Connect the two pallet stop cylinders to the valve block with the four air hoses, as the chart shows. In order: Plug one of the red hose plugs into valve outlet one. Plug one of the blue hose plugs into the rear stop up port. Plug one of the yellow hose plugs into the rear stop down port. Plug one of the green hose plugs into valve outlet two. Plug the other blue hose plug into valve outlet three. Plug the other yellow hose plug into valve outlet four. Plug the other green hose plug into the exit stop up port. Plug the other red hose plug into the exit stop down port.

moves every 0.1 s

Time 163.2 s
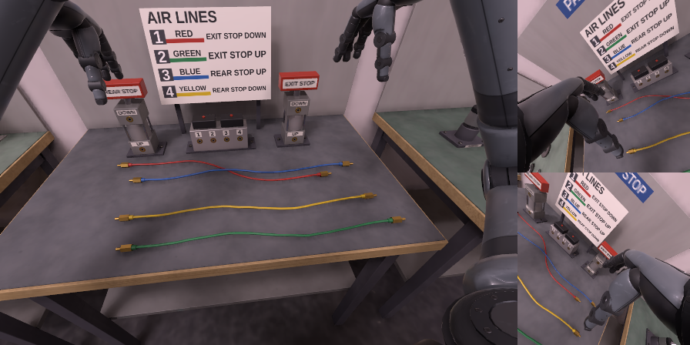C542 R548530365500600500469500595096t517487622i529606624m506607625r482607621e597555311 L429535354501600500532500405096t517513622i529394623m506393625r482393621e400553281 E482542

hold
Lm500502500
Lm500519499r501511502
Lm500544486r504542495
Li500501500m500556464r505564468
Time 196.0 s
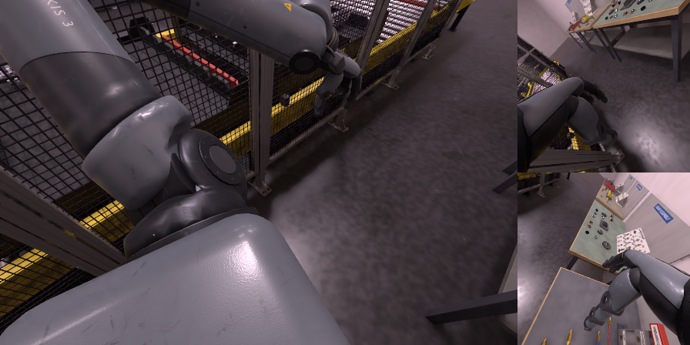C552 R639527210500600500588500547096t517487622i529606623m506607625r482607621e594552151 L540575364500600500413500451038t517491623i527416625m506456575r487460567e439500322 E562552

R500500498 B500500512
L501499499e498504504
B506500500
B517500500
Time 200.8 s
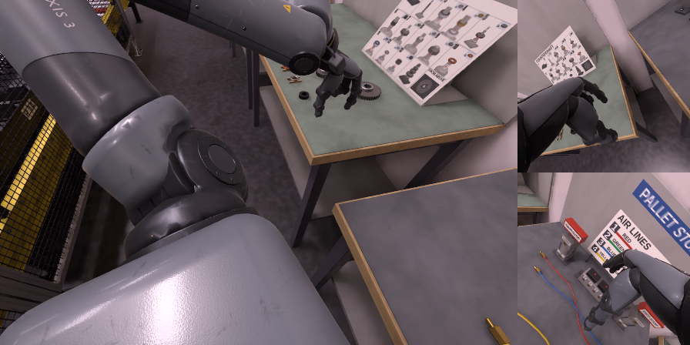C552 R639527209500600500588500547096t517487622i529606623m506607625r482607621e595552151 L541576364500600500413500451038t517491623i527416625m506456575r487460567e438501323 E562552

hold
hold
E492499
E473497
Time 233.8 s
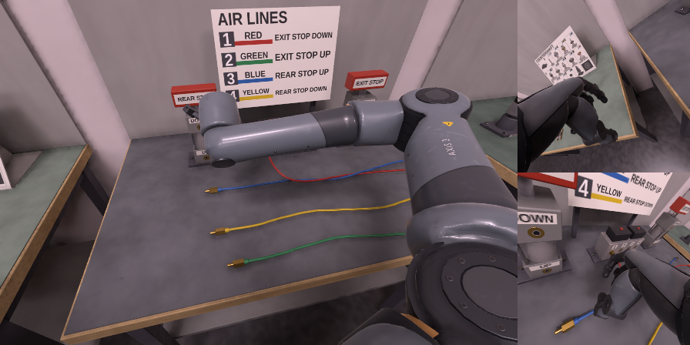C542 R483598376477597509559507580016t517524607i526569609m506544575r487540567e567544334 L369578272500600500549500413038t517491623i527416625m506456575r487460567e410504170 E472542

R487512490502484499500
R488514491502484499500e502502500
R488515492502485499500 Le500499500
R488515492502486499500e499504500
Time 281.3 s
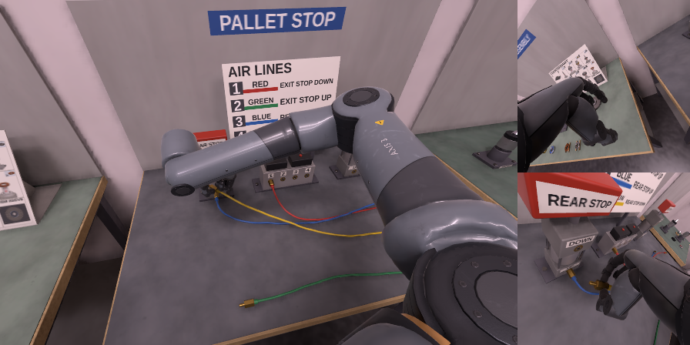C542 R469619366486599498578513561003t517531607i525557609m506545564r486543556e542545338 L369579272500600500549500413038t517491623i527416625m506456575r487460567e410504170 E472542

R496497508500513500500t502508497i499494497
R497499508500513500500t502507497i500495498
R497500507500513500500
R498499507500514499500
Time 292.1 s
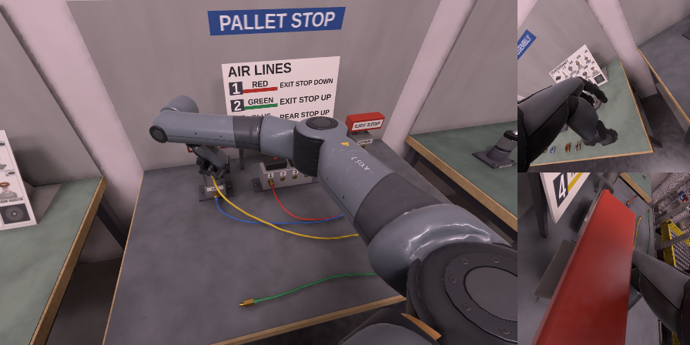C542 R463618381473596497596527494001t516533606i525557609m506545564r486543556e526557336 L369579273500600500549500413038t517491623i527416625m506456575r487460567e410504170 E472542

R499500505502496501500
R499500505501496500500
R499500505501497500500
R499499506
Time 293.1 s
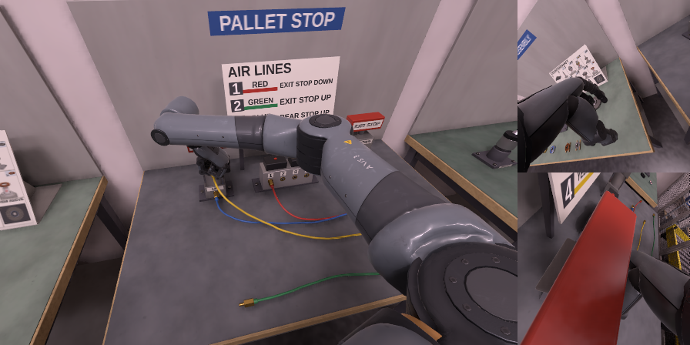C542 R463618381472596497596528500001t516533606i525557609m506545564r486543556e528556337 L369579273500600500549500413038t517491623i527416625m506456575r487460567e410504170 E472542

Rt506515493i499484490
R498499505i499483490
R498499506
R498498506
R498498506
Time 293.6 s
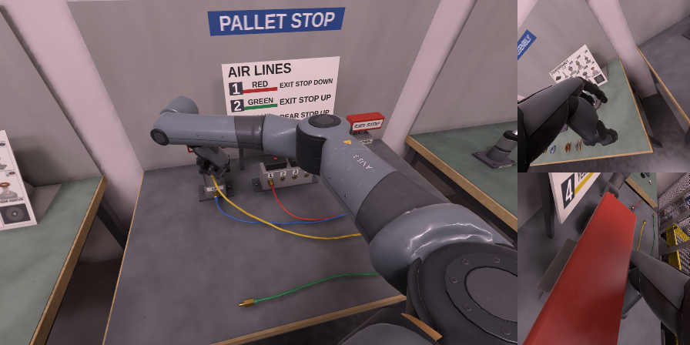C542 R463618381472596497596528500001t516534606i525558609m506545564r486543556e527556337 L369579273500600500549500413038t517491623i527416625m506456575r487460567e410504170 E472542

R498499507
hold
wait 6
R498500505
R498500504t507513494i499483489
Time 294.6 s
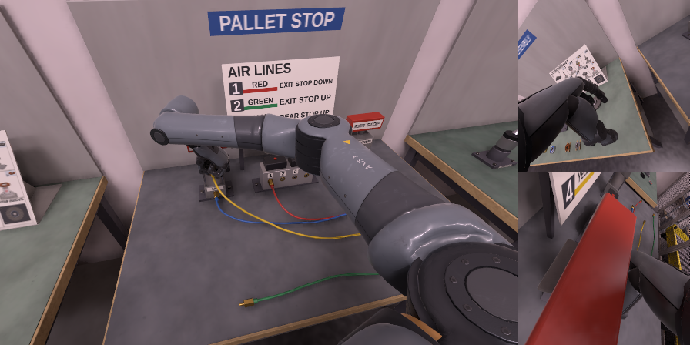C542 R462618382472596497596528500001t516534606i525558610m506545564r486543556e527556337 L369579273500600500549500413038t517491623i527416625m506456575r487460567e410504170 E472542

R499500503
R500500502t505510496i499487492
Rt501504499i499495498
Rt499500500i500501500
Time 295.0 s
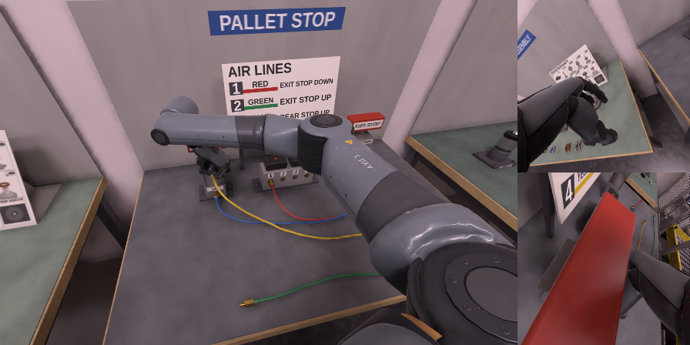C542 R463618381472596497596528500002t516533607i525558610m506545564r486543556e528556337 L369579272500600500549500413038t517491623i527416625m506456575r487460567e410504170 E472542

Rt499499499
Rt500498499i500502499
Rt501498500
Rt501495500i501507499m500500502r500499502
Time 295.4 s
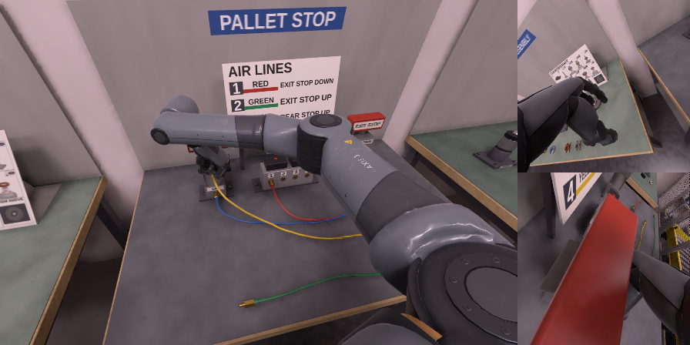C542 R463618381472596497596528500005t515531606i525560609m506545564r486543556e528556336 L369579272500600500549500413038t517491623i527416625m506456575r487460567e410504170 E472542

Rt502494501m500499505r500499505
Ri500504500m500498507r500499505
Rt501500501m500499507r500499505
Rm500500506r500499505
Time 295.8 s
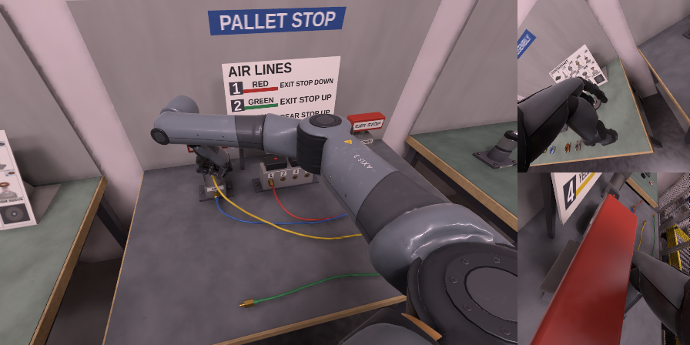C542 R463618381472596497596528500012t517525607i526566609m506543570r487542561e528556336 L369579272500600500549500413038t517491623i527416625m506456575r487460567e410504170 E472542

R500500498m500501504r500499504
R500500496r500499504
R501500494r500499502
R502500493m500500501
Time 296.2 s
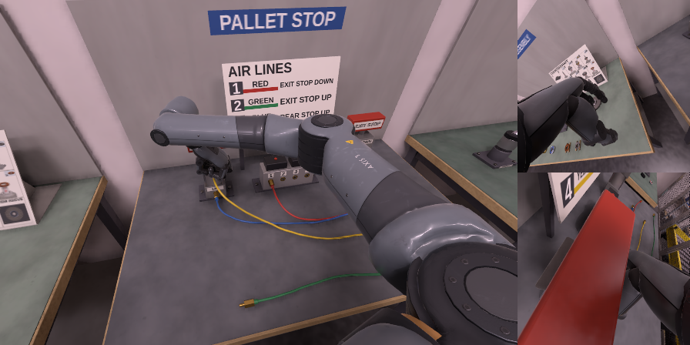C542 R463618380472596497596528500011t517528607i526565609m506544574r487540566e529556336 L369579272500600500549500413038t517491623i527416625m506456575r487460567e410504170 E472542

R503501493
R502501493
R501500496
hold
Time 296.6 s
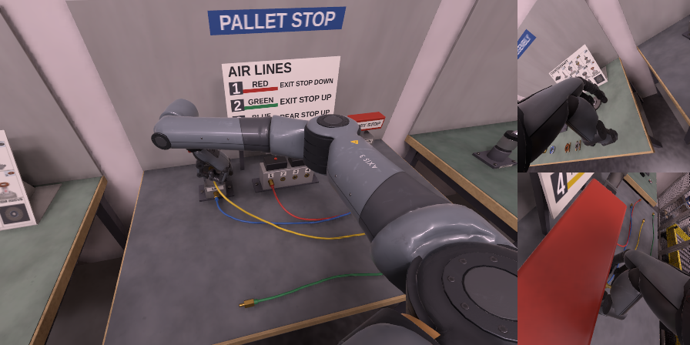C542 R463618377472596497596528500010t517528607i526565609m506544575r487540567e531556337 L369579272500600500549500413038t517491623i527416625m506456575r487460567e410504170 E472542

hold
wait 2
R500500499499501500500
R500500499499503500500
R499500499
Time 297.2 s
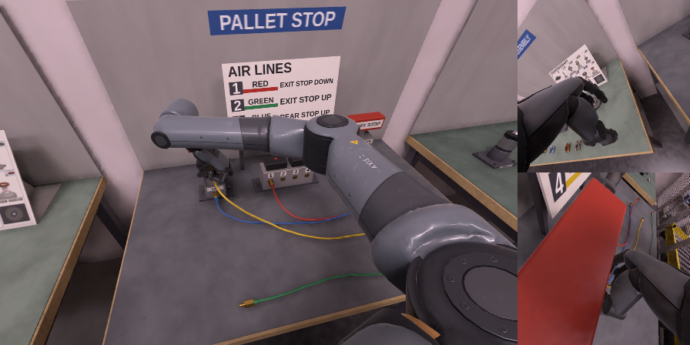C542 R463618377472596497596528498010t517528607i526565609m506544575r487540567e531557337 L369579272500600500549500413038t517491623i527416625m506456575r487460567e410504170 E472542

hold
R500500499500501500500
Rt500502500i500497500
Rt500504500i499495500
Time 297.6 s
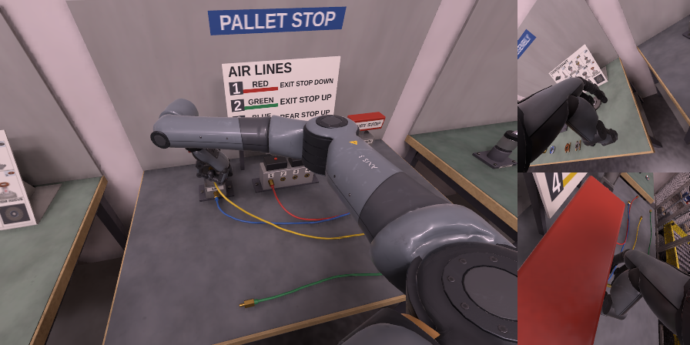C542 R463618377472596497596528497010t517528607i526565609m506544575r487540567e531557337 L369579272500600500549500413038t517491623i527416625m506456575r487460567e410504170 E472542

hold
Rt500503500i499495500
Rt500502500i499495500
Ri499495500
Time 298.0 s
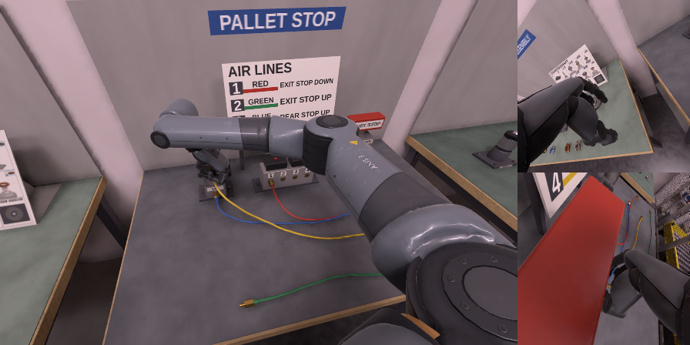C542 R463618377472596497596528497003t517532608i525559609m506544575r487540567e531557337 L369579272500600500549500413038t517491623i527416625m506456575r487460567e410504170 E472542

Rt500502500i500499500
Rt500503500
Rt500504500
R499500501t501501499i500496498
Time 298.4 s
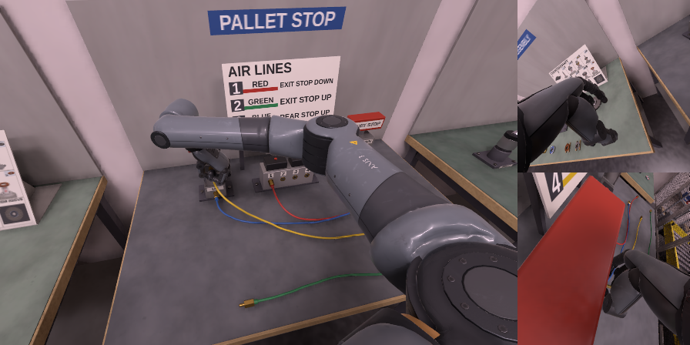C542 R463618377472596497596528497000t517534608i525558610m506544575r487540567e531557337 L369579272500600500549500413038t517491623i527416625m506456575r487460567e410504170 E472542

R499499503t501506496i499490495m500500498r500500498
R499499504t502511494i499486492m500500497r500500497
R499499504500500500500t502513493i499486491
R499499505t503513494i499486491m500500497r500500497
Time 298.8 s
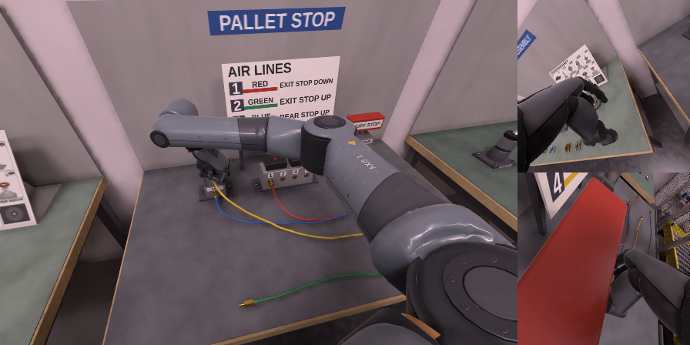C542 R463618378472596497596528497000t516536606i525556608m506544572r487540564e529557337 L369579273500600500549500413038t517491623i527416625m506456575r487460567e410504170 E472542

R498499505m500500497r500500497
R498499506m500500497
R498498508m500500497r500500497
R498498508m500500497
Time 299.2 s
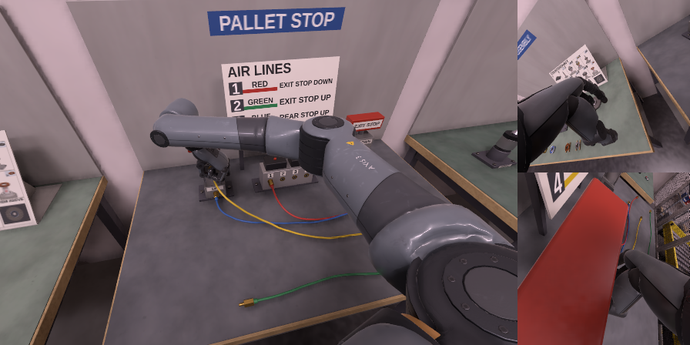C542 R463619378472596497596528496000t516537606i525556609m506544569r487540561e528557337 L369578273500600500549500413038t517491623i527416625m506456575r487460567e410504170 E472542

R497498509
R497499509m500500497r500501498
R497499509
hold
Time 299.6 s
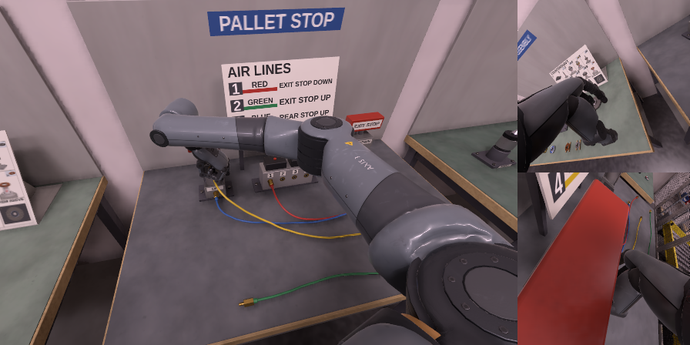C542 R463619379472596497596528496000t516537606i525556609m506544565r487541558e528557337 L369578273500600500549500413038t517491623i527416625m506456575r487460567e410504171 E472542

R497499509m500501498r500501498
hold
hold
hold
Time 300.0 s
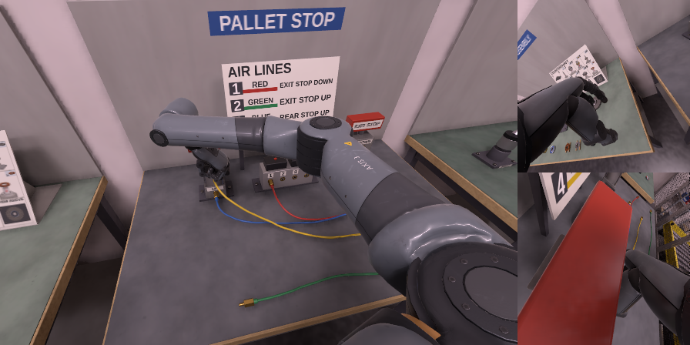C542 R462619379472596497596528496000t516537606i525556609m506545564r487542556e528557337 L369579273500600500549500413038t517491623i527416625m506456575r487460567e410504170 E472542

hold
R499498505t503510496i499487493r500501500
R499498503t503508497i499489494
R499498502t502507497i499490495
R499499500t502506497i499491495
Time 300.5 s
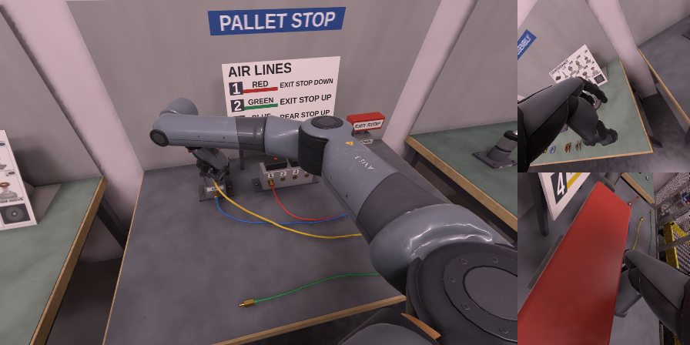C542 R463619379472596497596528496000t516537606i525556609m506545564r486543556e528557337 L369579272500600500549500413038t517491623i527416625m506456575r487460567e410504170 E472542

R500499499t502505498
R500499499i500492496
hold
Rt501504498i500494497
Rt500501499i500498499
Rt500499500i500501500
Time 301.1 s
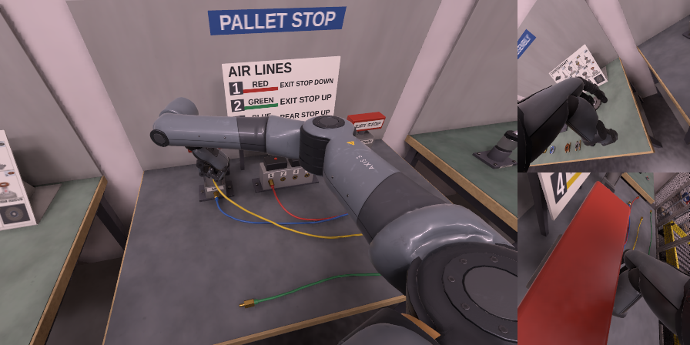C542 R463618378472596497596528497000t517535607i525557610m506545564r486543556e529557336 L369579272500600500549500413038t517491623i527416625m506456575r487460567e410504170 E472542

Rt500499500
Rt500498500i500502500
R500500499t500498500i500502499
Rt500495500i501506499m500500502r500499502
Rt500496500m500499505r500499505
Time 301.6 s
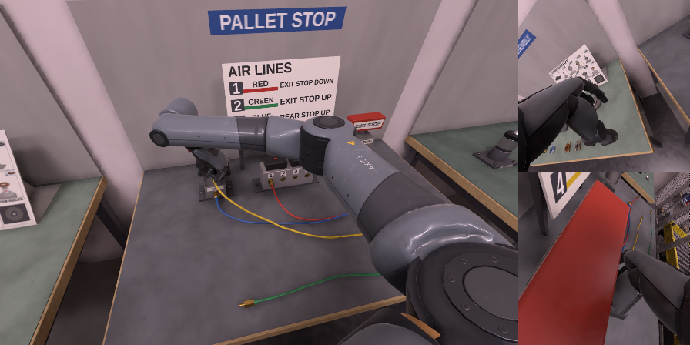C542 R463618378472596497596528497005t517531607i525562609m506545564r487542557e529557336 L369579272500600500549500413038t517491623i527416625m506456575r487460567e410504170 E472542

Rm500498507r500497507
Rt501499501i500501500m500499508r500498507
Rt500497501i500502500m500500506r500499505
R500499499t500494501i500505500r500500503
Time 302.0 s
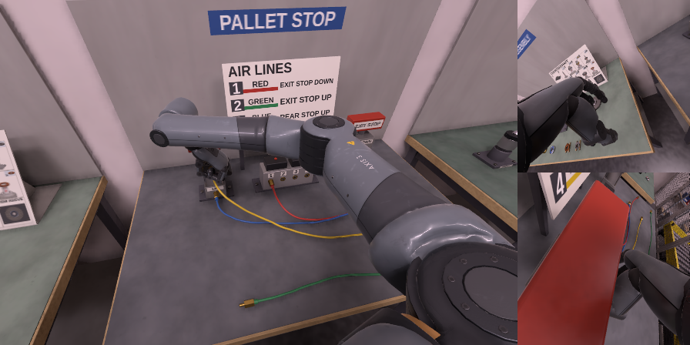C542 R463618378472596497596528497009t517528608i526565609m506544573r487540565e529557336 L369579272500600500549500413038t517491623i527416625m506456575r487460567e410504170 E472542

Rm500500502r500500502
hold
Ri500501500m500500501
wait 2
R500499499500499500500
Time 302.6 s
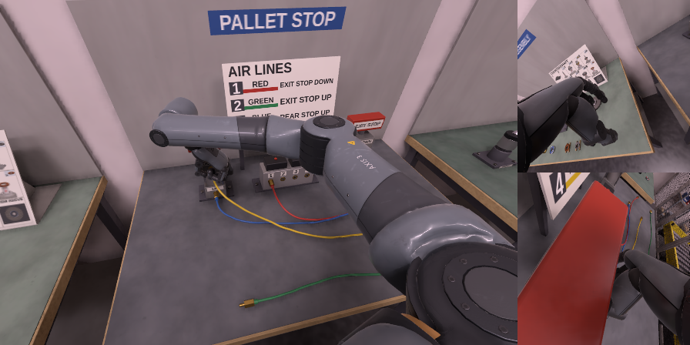C542 R463618378472596497596528497016t517524608i526569609m506544575r487540567e529557336 L369579272500600500549500413038t517491623i527416625m506456575r487460567e410504170 E472542

R501498499500498500500
R501495498500497500500
R501493496500496500500
R501490494500494500500
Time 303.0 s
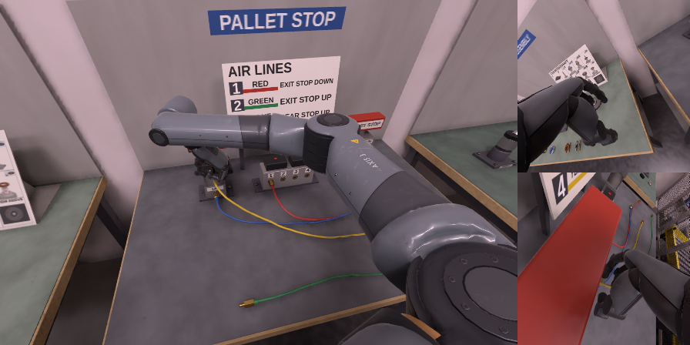C542 R463616376472596496596528502016t517524608i526569609m506544575r487540567e531556337 L369579272500600500549500413038t517491623i527416625m506456575r487460567e410504170 E472542

R501488493500492500500e508486502
R501490491500491500500e509482502
R502494490501490500500
R503498488502488500500
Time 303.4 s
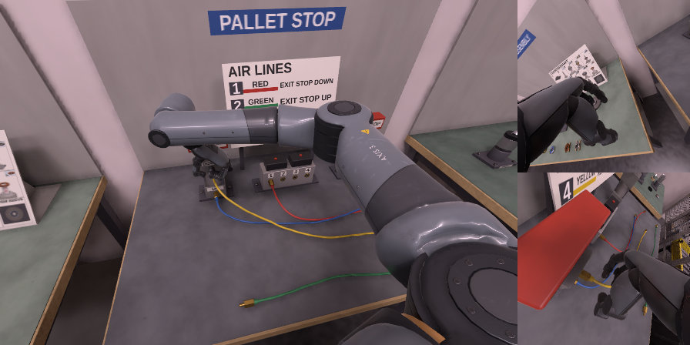C542 R464612372473596493595528517016t517524608i526569609m506544575r487540567e535551338 L369579272501600500549500413038t517491623i527416625m506456575r487460567e410504170 E472542

R503500487504487500500
R503501486505486499500
R504501485505484499500
R504501484505483500500
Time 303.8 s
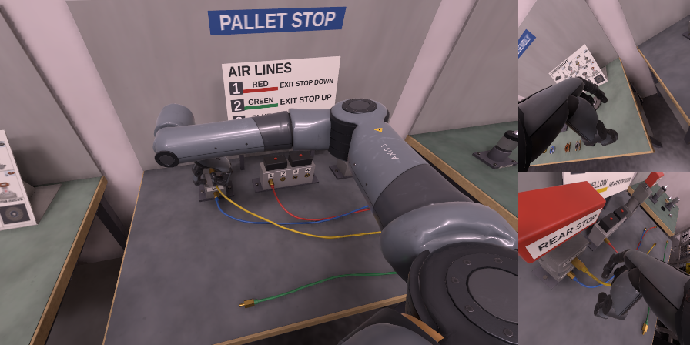C542 R466613366475597494588525540016t517524608i526569609m506544575r487540567e541550338 L369579272501600500549500413038t517491623i527416625m506456575r487460567e410504170 E472542

R503501484506483500500e515494500
R503502484506483500500
R504503484506483500500
R505505484506483499500
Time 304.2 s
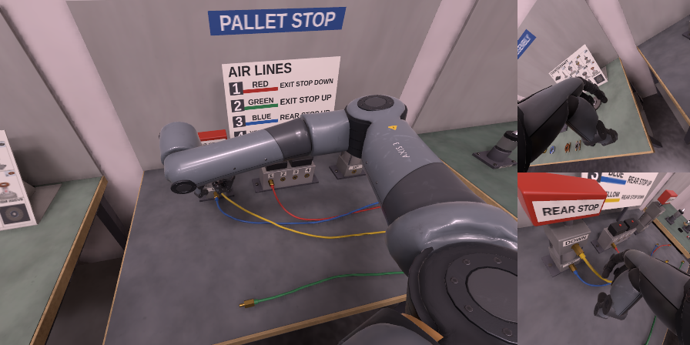C542 R468614359477597497574520564016t517524608i526569609m506544575r487540567e548548338 L369579272501600500549500413038t517491623i527416625m506456575r487460567e410504170 E472542

R505505483506483499500
R506505480505483500500
R507506477505483500500
R510509472505484500500
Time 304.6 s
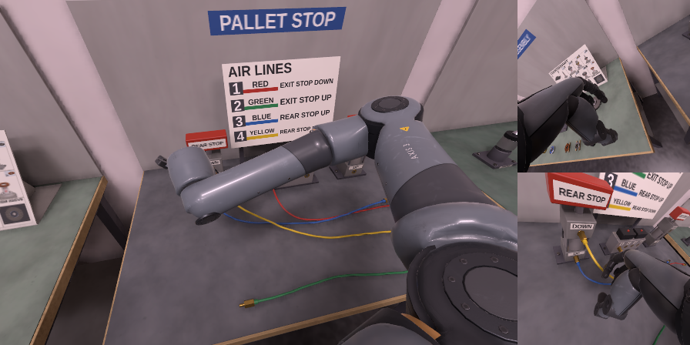C542 R471617350478597500555513583016t517524608i526569609m506544575r487540567e555549337 L369579272501600500549500413038t517491623i527416625m506456575r487460567e410504170 E472542

R513513467504484499500
R516517464504484499500
R517519463504485499500
R516518468504488499500
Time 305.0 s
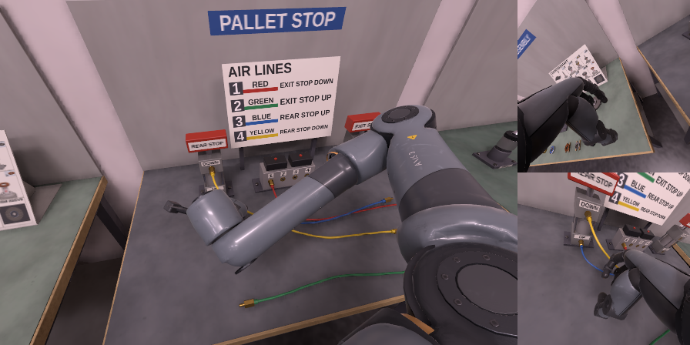C542 R478624335479598501534506594016t517524608i526569609m506544575r487540567e562552336 L369579272501600500549500413038t517491623i527416625m506456575r487460567e410504170 E472542

R513515474503490499500
R512515477502491499500e511516495
R510515479502492499500e520542487
R509513482502493500500e526562477
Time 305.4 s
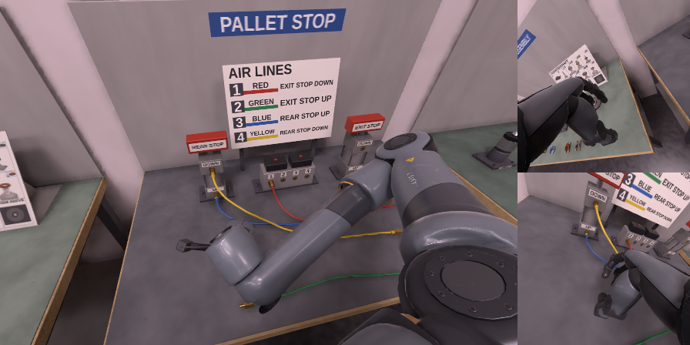C542 R483631325480598502521502598016t517524608i526569609m506544575r487540567e568563332 L369580272501600500549500413038t517491623i527416625m506456575r487460567e410504170 E472542

R509511485501494500500e526560471
R509509487502495500500e522549469
R508509486502495500500e518538470
R510514481502494500500e520536465
